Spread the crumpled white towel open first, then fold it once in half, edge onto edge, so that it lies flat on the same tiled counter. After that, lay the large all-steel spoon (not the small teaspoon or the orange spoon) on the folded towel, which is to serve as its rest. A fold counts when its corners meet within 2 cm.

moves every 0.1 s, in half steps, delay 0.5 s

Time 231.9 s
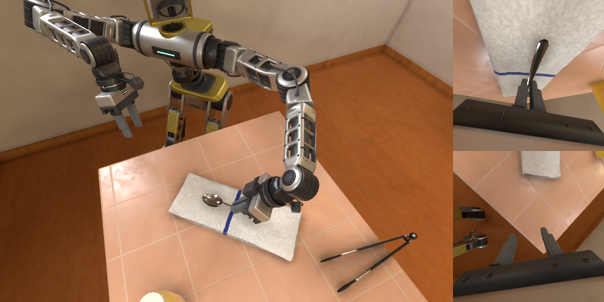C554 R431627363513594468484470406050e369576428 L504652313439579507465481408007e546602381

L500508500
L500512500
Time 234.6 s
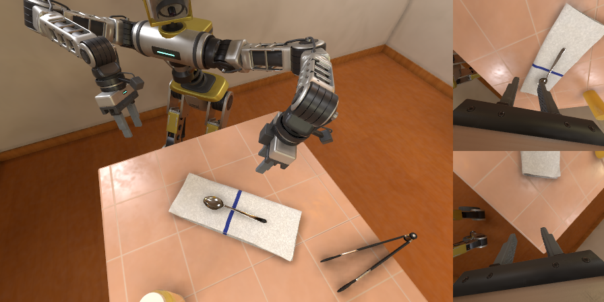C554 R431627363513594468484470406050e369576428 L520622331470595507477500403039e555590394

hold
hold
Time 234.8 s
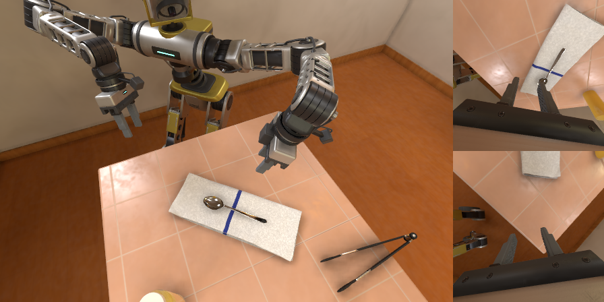C554 R431627363513594468484470406050e369576428 L520622331470595507477500403039e555590394

hold
hold
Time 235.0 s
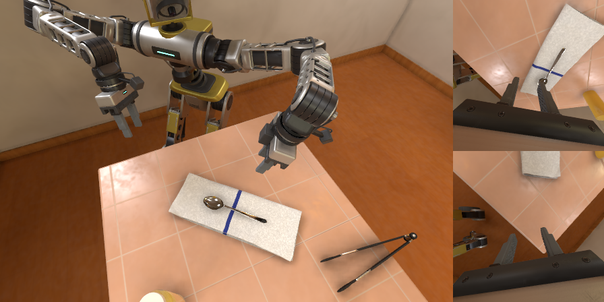C554 R431627363513594468484470406050e369575428 L520622331470595507477500403039e555590394

hold
hold
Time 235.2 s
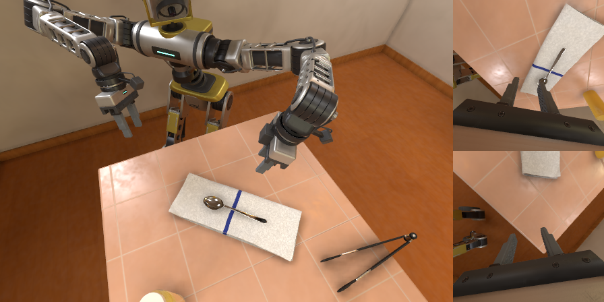C554 R431627363513594468484470406050e369575428 L520622331470595507477500403039e555590394

hold
hold
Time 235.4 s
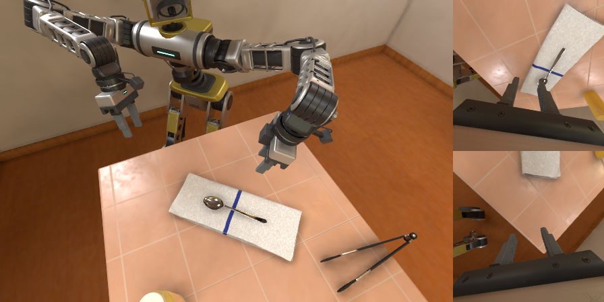C554 R431627363513594468484470406050e369575428 L520622331470595507477500403039e555590394

done
